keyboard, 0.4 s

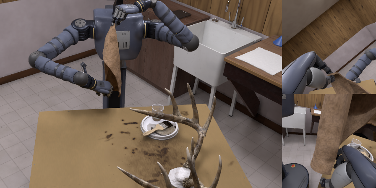R -131 1033 1526, 5 90 44, 98 -14 17, 32, tips 15 15 124, 15 80 125, 6 44 74, -10 40 66, -21 40 60. L -92 646 1566, -50 82 -28, 71 57 41, 0, tips 15 -38 125, 17 -51 126, 6 -45 63, -10 -43 56, -22 -41 51. Camera 2068, 4 56 83, 100 -6 0

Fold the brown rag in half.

R> a1 f2 w2
